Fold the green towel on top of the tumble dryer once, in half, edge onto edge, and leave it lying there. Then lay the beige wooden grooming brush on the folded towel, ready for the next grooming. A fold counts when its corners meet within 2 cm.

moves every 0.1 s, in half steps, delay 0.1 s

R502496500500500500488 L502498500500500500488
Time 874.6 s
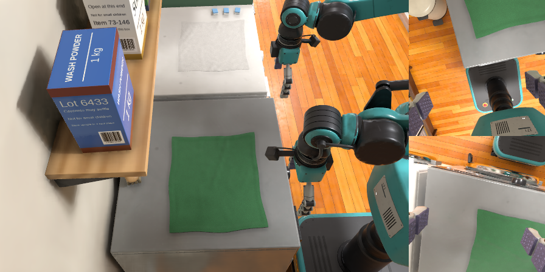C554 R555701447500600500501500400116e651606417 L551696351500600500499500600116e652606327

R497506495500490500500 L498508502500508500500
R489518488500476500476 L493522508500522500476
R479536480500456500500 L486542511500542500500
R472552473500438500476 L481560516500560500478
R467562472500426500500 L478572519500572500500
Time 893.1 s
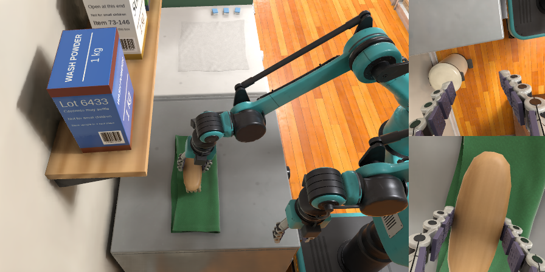C554 R484743396478597512598522501060e592636404 L548716329493600500600507504062e647607326

R507526496
R504516499
R504508499
hold
hold
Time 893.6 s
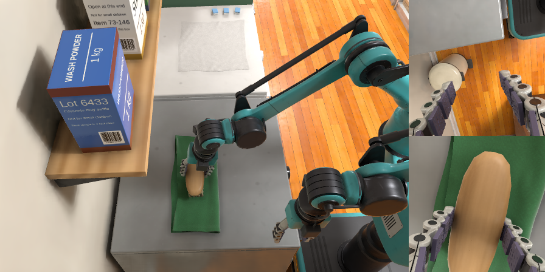C554 R485748395479597512598521501060e590639403 L548716329493600500600507504062e647607326

hold
R502498500500500500523
hold
hold
hold
hold
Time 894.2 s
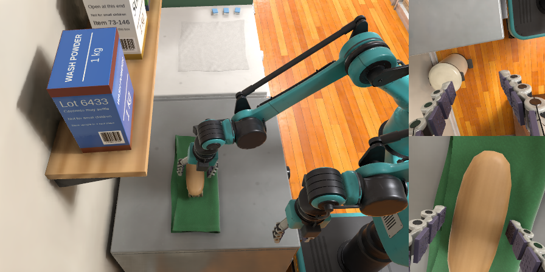C554 R485749395479597512598521501083e590639403 L548716329493600500600507504062e647607326

hold
R504484501
R506462501
R514436499
R527412500
R539400502500500500517
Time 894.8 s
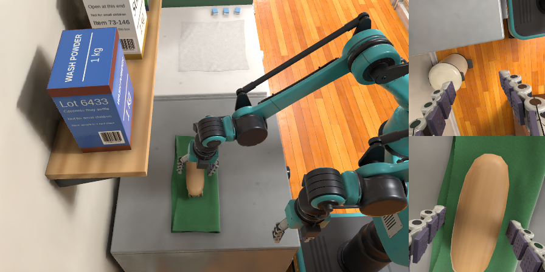C554 R486744395479597512598521501083e592636403 L548716329493600500600507504062e647607326

R550398505
R557406508
R559420510
R557438510
R549454510
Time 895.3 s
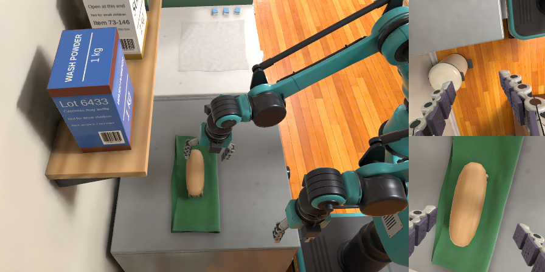C554 R496724396479597512598521501100e606623405 L548716329493600500600507504062e647607326

R537470508
R522484506
hold
hold
hold
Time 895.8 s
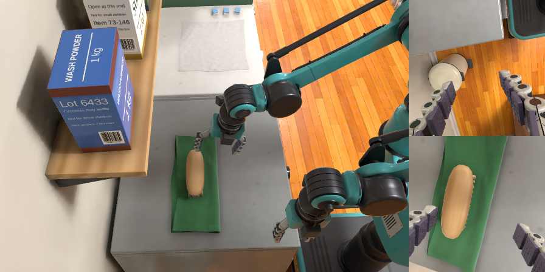C554 R503719397479597512598521501100e613618407 L548716329493600500600507504062e647607326

hold
hold
hold
hold
hold
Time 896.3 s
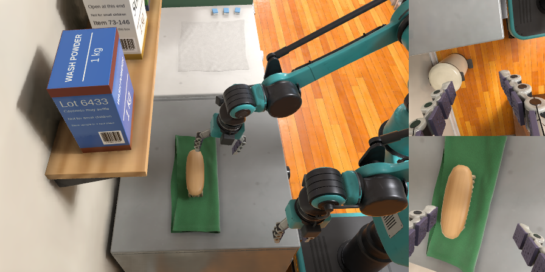C554 R503719397479597512598521501100e613618407 L548716329493600500600507504062e647607326

hold
hold
hold
hold
hold
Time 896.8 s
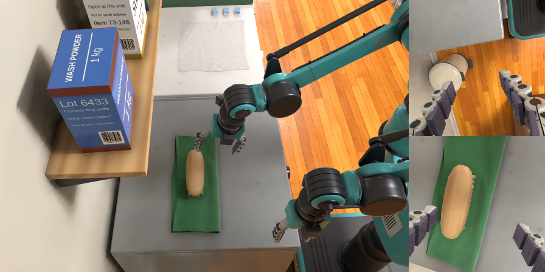C554 R503719397479597512598521501100e613618407 L548716329493600500600507504062e647607326

done
